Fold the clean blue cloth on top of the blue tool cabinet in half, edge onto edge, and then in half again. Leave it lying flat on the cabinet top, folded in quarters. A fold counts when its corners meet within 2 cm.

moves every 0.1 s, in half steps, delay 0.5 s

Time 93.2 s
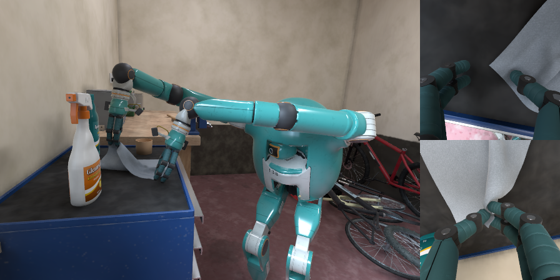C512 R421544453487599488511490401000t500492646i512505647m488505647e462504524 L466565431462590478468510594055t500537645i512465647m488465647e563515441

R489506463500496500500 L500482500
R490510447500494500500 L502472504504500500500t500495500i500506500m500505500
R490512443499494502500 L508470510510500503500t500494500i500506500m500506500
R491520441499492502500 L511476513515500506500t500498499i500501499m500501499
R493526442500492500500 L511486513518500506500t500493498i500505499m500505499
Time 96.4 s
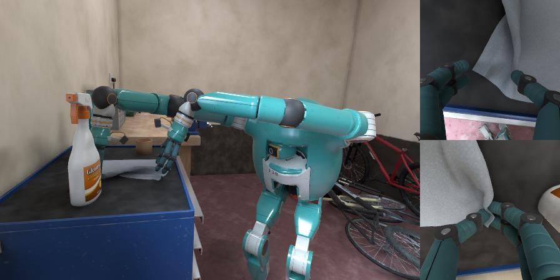C512 R418564423489598486528490404000t500492646i512505647m488505647e467515492 L464558438456589489468496595068t500543645i512459647m488459647e564512438

L486514508497500505500e491518562
L491518504e496516535
L496522502e499512502
L498522499e502510485
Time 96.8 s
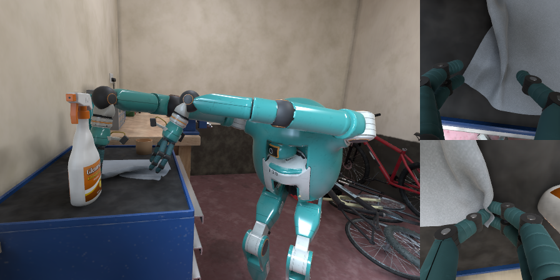C512 R418564423489598486528490404000t500492646i512505647m488505647e467515492 L458559442452587486468498595073t500546645i512456647m488456647e560514450

L498518499e502508480
L500512500
hold
hold
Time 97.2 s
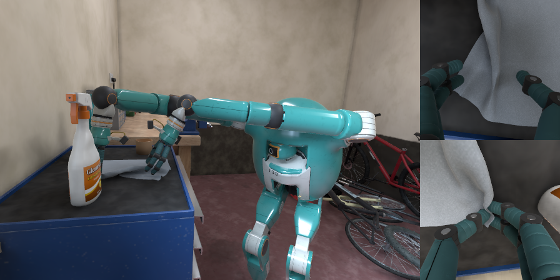C512 R418564423489598486528490404000t500492646i512505647m488505647e467515492 L456562443451586485468498595074t500546645i512455647m488455647e559517457

L508506498503500495500
L514506497505500491500
L516506496505500491500e501496482
L518506497505498491500
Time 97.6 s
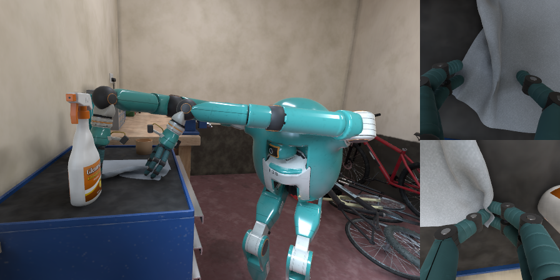C512 R418564423489598486528489404000t500492646i512505647m488505647e467515492 L456565443450585484468499595074t500546645i512455647m488455646e559518455

R501502498 L519506495506498490500m500498501
R503502499 L520506498508500491500
R508500502 L519506500508500491500m500497501
R512500503 L520508498506500490500
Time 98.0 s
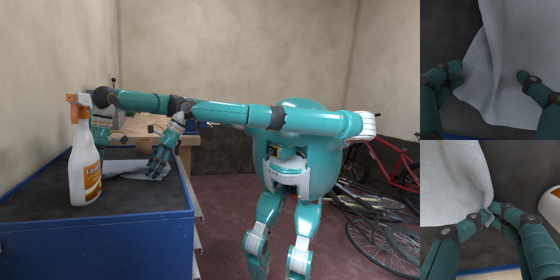C512 R418564423489598486528489404000t500492646i512505647m488505647e467515492 L457565442453587485469499595073t500546645i512455647m488456646e559517454

R514500504 L520508502506500490500m500497500
R513500505 L520508502507500488500m500497500
R515500502e496490514 L518508501509498489500e498504522
R514500504 L519508504508498491500e499502502
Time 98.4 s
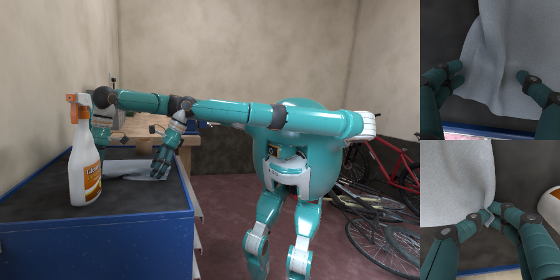C512 R419564423489598486528489405000t500492646i512505647m488505647e466515493 L461565442459590488468498595073t500546645i512455647m488456647e560516450

R514500504 L519508504505500491500
R515500502 L517508503507500492500
hold
L503508502504500498500
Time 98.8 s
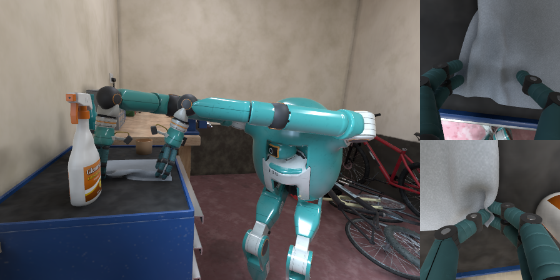C512 R422564423489598486528490404000t500492646i512505647m488505647e465514497 L465565442466593491469498595074t500546645i512455647m488455646e560516452

hold
hold
Lm500500501
hold
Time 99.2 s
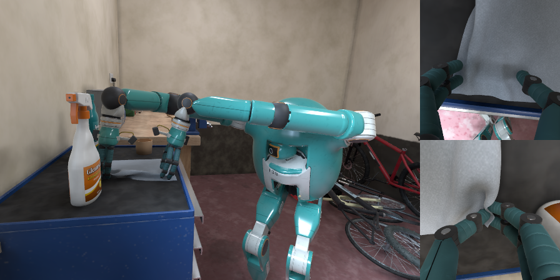C512 R425563424489598486528489404000t500492646i512505647m488505647e464513500 L469565442471595493468497595074t500546645i512455647m488454646e560515449

hold
hold
R501500498 Lm500500501
hold
Lm500501501
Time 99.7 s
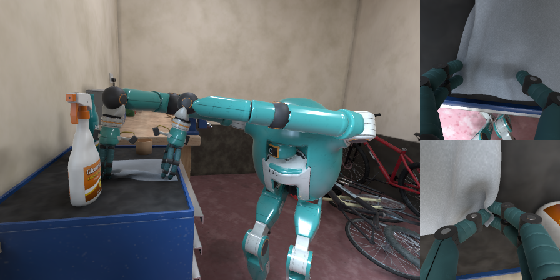C512 R425563424489598486528489404000t500492646i512505647m488505647e464513499 L469565442471595493469498595074t500546645i512455647m488454646e560515450

hold
L500500500t500492500i500508500m500508500
L501486498t500488500i500512500m500512500e497494521
L503478495503500499500t500488500i500512500m500512500e498490520
L507478492498502499500t500488500i500512500m500512500e501488498
L506486490495504497500t500499500i500501500m500501500e504490486
L506494490495506497500t500493499i500506499m500506499e501494491
L505500491495506497500t500496500i500504500m500504500e502500501
L505502491495504497500t500495500i500505500m500505500e500502504
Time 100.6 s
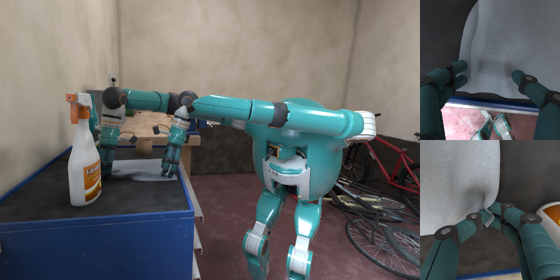C512 R425564424489598486528489405000t500492646i512505647m488505647e464513499 L470562442472596494469497595051t500534646i512467647m488466647e560514453

L505500491495504497500t500499500i500501500m500501500e499500506
L505498491495506497500t500491498i500507499m500507499e499498506
L506500494495506497500t500499500i500501500m500502500e499500509
R500502500 L506502494495506497500t500496499i500504499m500504499e499502509
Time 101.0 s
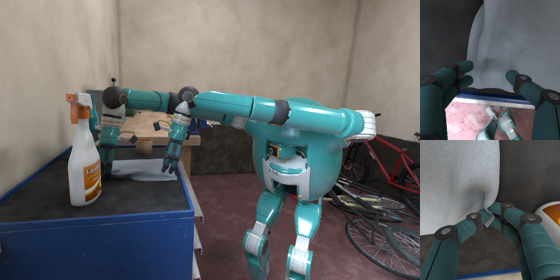C512 R425564424489598486528489405000t500492646i512505647m488505647e464513499 L471561440473596492472501596040t500528645i512472646m488471646e560513451

L504502493495506497500t500504501i500498500m500499500
L505500491495504497500
L504500493497504498500i500498501m500499501
L502500497498502499500
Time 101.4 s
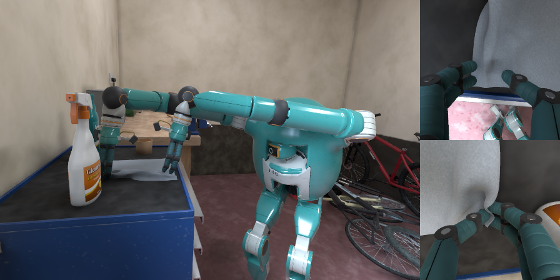C512 R425563424489598486528489405000t500492646i512505647m488505647e464513499 L472561438475596489476505597029t500522644i512476646m488476646e560513452

hold
hold
hold
hold
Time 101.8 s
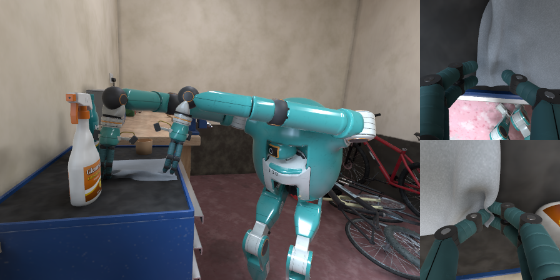C512 R425564424489598486528489405000t500492646i512505647m488505647e464513499 L473561436477596487480509598034t500526645i512475647m488475646e560513452

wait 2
L500512504
L499526509499500502500
L500530507
L502524501
L499514502
hold
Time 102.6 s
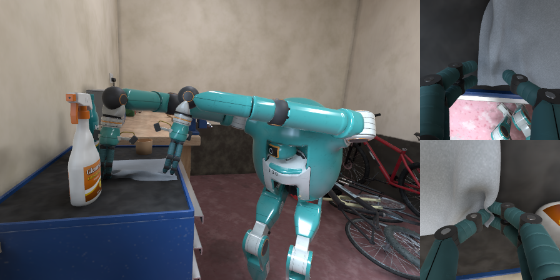C512 R425564424489598486528489404000t500492646i512505647m488505647e464513499 L473561436477596486480509598034t500526645i512475647m488475647e560513451

L500510500
hold
L501510498
Lt500502502
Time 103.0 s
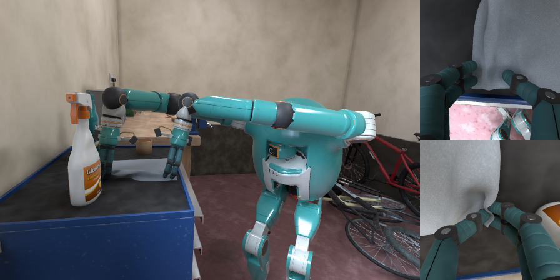C512 R425563424489598486528489405000t500492646i512505647m488505647e464513499 L473565438476596486480509597033t500525645i512475647m488475647e562514445

Lt500503502
Lt500499501i500505500m500505500
L500510500497500498500t500496501
L499510502495500497500t500496500i500506500m500506500
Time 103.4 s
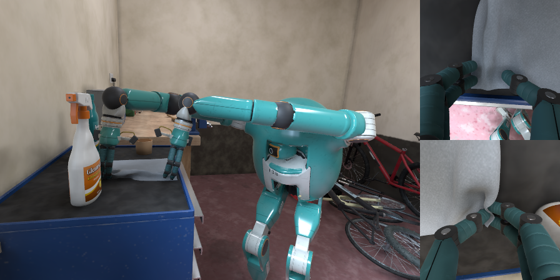C512 R425564424489598486528489405000t500492646i512505647m488505647e464513499 L473565438476596487480509598033t500525645i512475647m488475647e562514444

L500510500493500496500t500495500i500506500m500506500
Lt500495500i500506500m500506500
L500510496494500499500i500506500m500506500
L500510496492500498500t500496501i500506500m500506500
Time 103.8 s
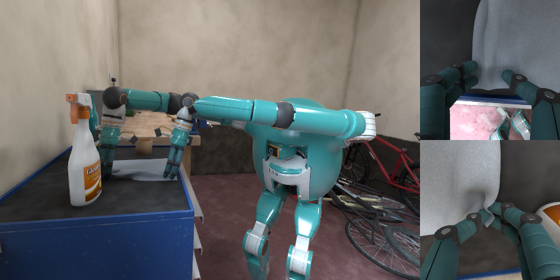C512 R425564424489598486528489405000t500492646i512505647m488505647e464513499 L473565438476596486480509597027t500523645i512479647m488479647e562514444

L499510497490500497500t500496501i500506500m500506500
L501510498490500497500t500496501i500506500m500506500
L502510497488500497500t500495500i500506500m500506500
L500510496488500497500t500495500i500506500m500506500
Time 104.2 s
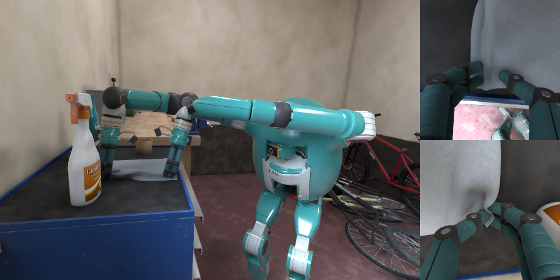C512 R425564424489598486528489405000t500492646i512505647m488505647e464513499 L473565438476596484480512597017t500519645i512485647m488485647e561514447

Lt500496500i500506499m500506499
L499508497497500498500t500496500i500506499m500506499
Lt500496501i500505500
L499506502t500496501m500504500
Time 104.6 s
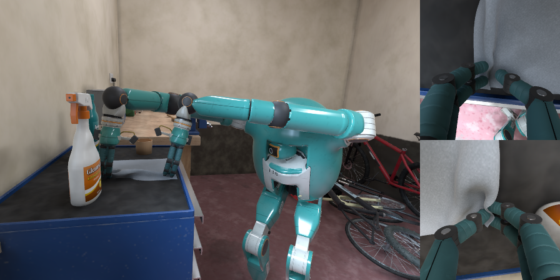C512 R425564424489598486528489404000t500492646i512505647m488505647e464513499 L473565438478595477480519596003t500513645i512492647m488493647e560514449

Lt500496500
Lt500494499
Lt500497499i500503499m500503499
Lt500494497i500506497m500506497
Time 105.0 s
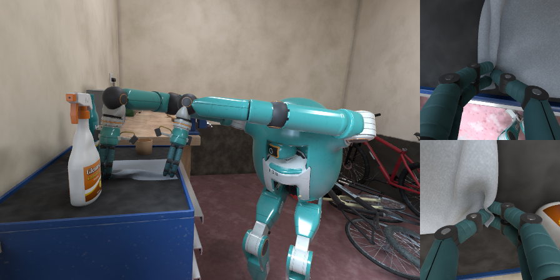C512 R425564424489598486528489404000t500492646i512505647m488505647e464513499 L473566437479594474480522596000t500509645i512498647m488497647e560515452

Lt500491496i500508496m500508497
Lt500491495i500508496m500509496
L500506504t500492496
hold
hold
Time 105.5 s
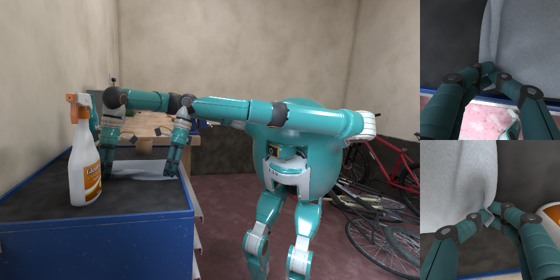C512 R425564424489598486528489405000t500492646i512505647m488505647e464513499 L473565438479594474480522596000t500506646i512499647m488497647e560515452

L498506503517500503500t500494497m500507497
L498506503531500507500t500499498i500501498m500501498
L498506503529500506500t500510500i500489500m500490500
L498504508521500503500t500515501i500482501m500485501
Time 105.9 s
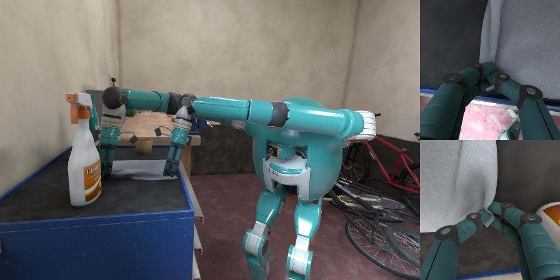C512 R425564424489598486528489404000t500492646i512505647m488505647e464513499 L473565438479594474480522596000t500503645i512499647m488499646e560515452

L498504511512500503500t500516502i500485500m500486501
L498504508506502501500i500489500m500483501
L499504506m500484501
L499502506m500485502
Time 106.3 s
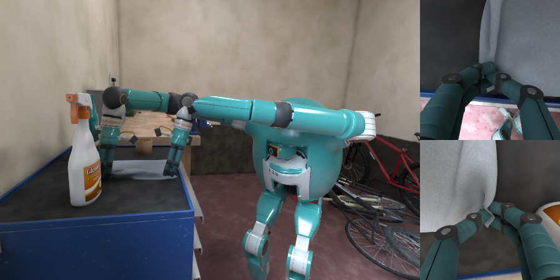C512 R425564424489598486528489404000t500492646i512505647m488505647e464513499 L473566438476596488480507598000t500505644i512498646m488497645e561514445

L499504506t500501500m500489502
L499504506m500492502
hold
Lt500499500i500501500m500493502
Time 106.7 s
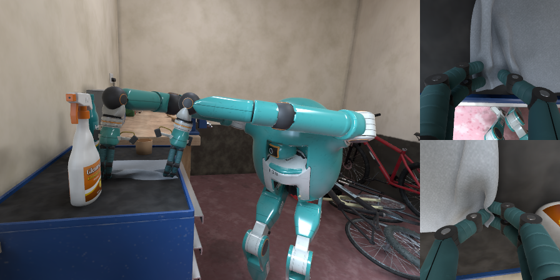C512 R425564424489598486528489405000t500492646i512505647m488505647e464513499 L472566440475597494480501598021t500520646i512482647m488482645e562515444

Lt500495499i500503499m500500501
Lt500494498i500505499m500502500
Lt500495498m500503500
Lt500498499
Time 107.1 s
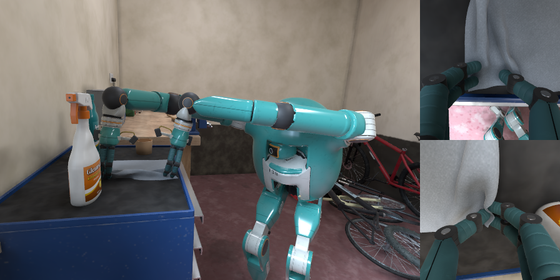C512 R425564424489598486528489405000t500492646i512505647m488505647e464513499 L472565441475596494480501598026t500521646i512480647m488476645e562515444

L499504502t500500501i500501500m500501501
Lt500501501i500499500m500500501
Li500489501
hold
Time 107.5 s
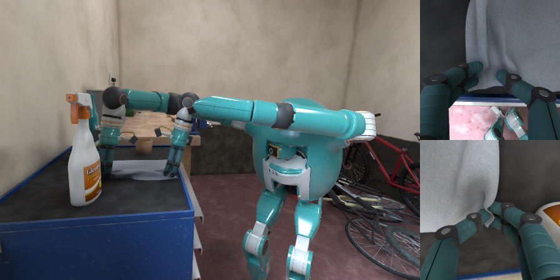C512 R425564424489598486528489405000t500492646i512505647m488505647e464513499 L472566441475597494480501598018t500516644i512484646m488477645e562515444

Li500489501
Li500489500
Li500489500
Li500490500
Li500494500
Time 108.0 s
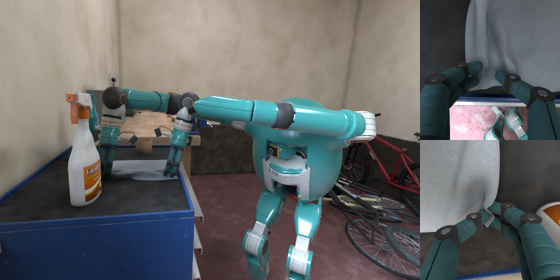C512 R425564424489598486528489404000t500492646i512505647m488505647e464513499 L472565441475597494480501598022t500516645i512476647m488478646e562515444

hold
hold
hold
Lt500514501
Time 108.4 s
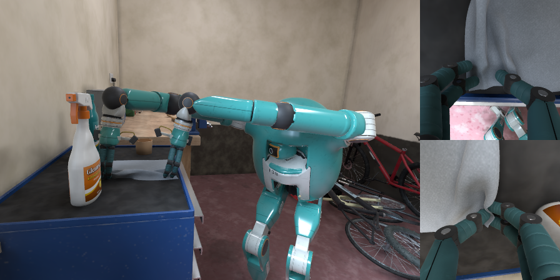C512 R425564424489598486528489404000t500492646i512505647m488505647e464513499 L472565441475597494480501598028t500516645i512465647m488478646e562515444

Lt500515501
Lt500515501
Lt500510500
hold
hold
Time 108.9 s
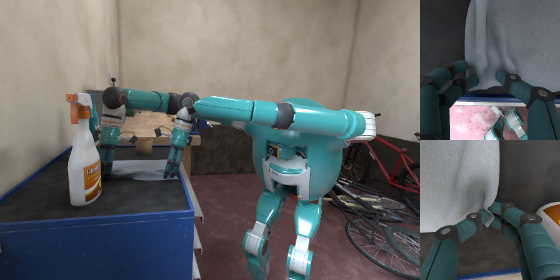C512 R425564424489598486528489404000t500492646i512505647m488505647e464513499 L472565441475597494480501598036t500523645i512463647m488477646e562515444

Lt500501500
hold
hold
L499498502497500498500
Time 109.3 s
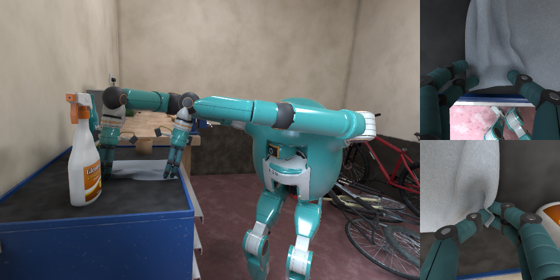C512 R425564424489598486528489404000t500492646i512505647m488505647e464513499 L472565441475597494480501598048t500535646i512463647m488477646e562515444

L500490500492500498500
L496490495491500499500
L496496488
hold
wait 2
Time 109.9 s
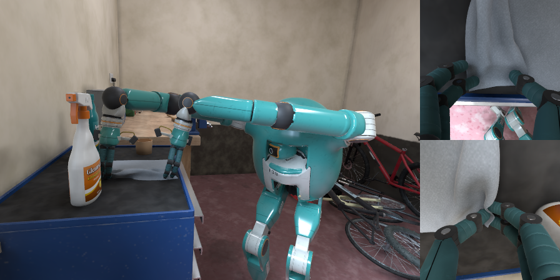C512 R425564424489598486528489404000t500492646i512505647m488505647e464513499 L472565441476597491480504598049t500535646i512463647m488477646e561514447

hold
L499502502
L500506504
L500510504
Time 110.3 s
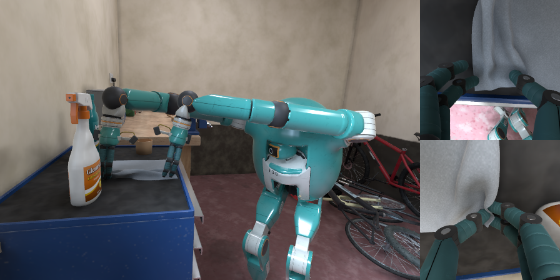C512 R425564424489598486528489405000t500492646i512505647m488505647e464513499 L472564440476596489480506598049t500536646i512462647m488477646e560514451

L500512500
L500510500
hold
hold
Lt500499500m500507500
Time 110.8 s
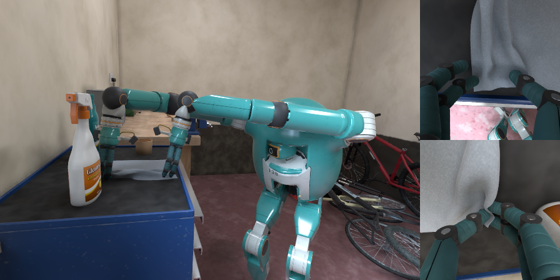C512 R425564424489598486528489404000t500492646i512505647m488505647e464513499 L472565440476596489480506598049t500536646i512462647m488477646e560515450

Lt500485500
hold
L499508497m500502500
hold
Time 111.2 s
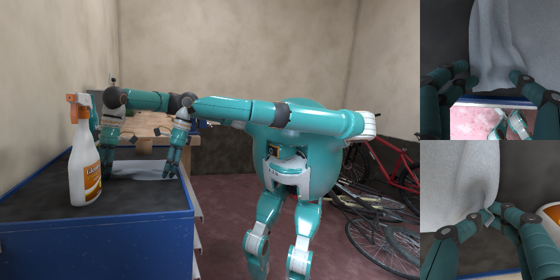C512 R425564424489598486528489405000t500492646i512505647m488505647e464513499 L472565440475596489480506598048t500535645i512462647m488477646e561515449

hold
Lm500500501
hold
Lm500499502
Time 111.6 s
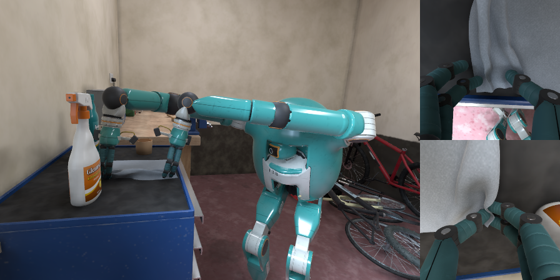C512 R425564424489598486528489405000t500492646i512505647m488505647e464513499 L471565440475596490480505598035t500525646i512462647m488484646e560515449

hold
Lm500497502
Lm500497500
Lm500496500
L499508502496500500500m500494500
L500506500490500497500m500494501
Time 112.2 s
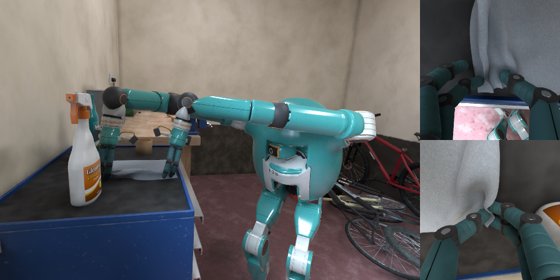C512 R425564424489598486528489405000t500492646i512505647m488505647e464513499 L472565440475596489480506598030t500521645i512462647m488486647e560515450

Lm500496501
Lm500501501
Lm500504500
hold
hold
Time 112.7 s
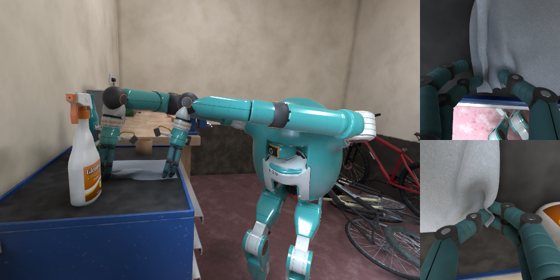C512 R425564424489598486528489405000t500492646i512505647m488505647e464513499 L471565440476596485480510598032t500520645i512462647m488480647e560515453

Lt500495501m500508500
Lt500491501
Lt500491501
Lt500490500
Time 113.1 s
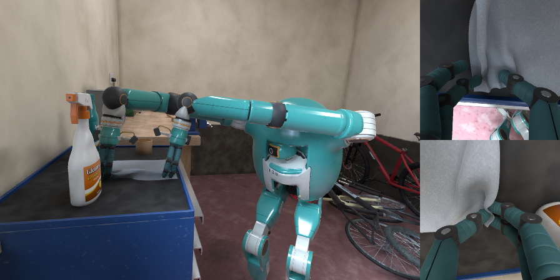C512 R425564424489598486528489405000t500492646i512505647m488505647e464513499 L471565440476596485480510597031t500520645i512462647m488482647e560515454

Lt500494500m500503499
Lt500501500m500503499
L499508502500500500500t500509499m500503499
Lt500507497
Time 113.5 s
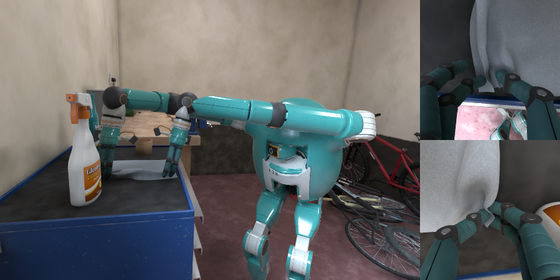C512 R425564424489598486528489405000t500492646i512505647m488505647e464513499 L472565440476596485480511597019t500512646i512462647m488489647e560515454

L500506504t500507497m500502500
Lt500506499m500501500
Lt500502502m500500501
Lt500499502m500499501
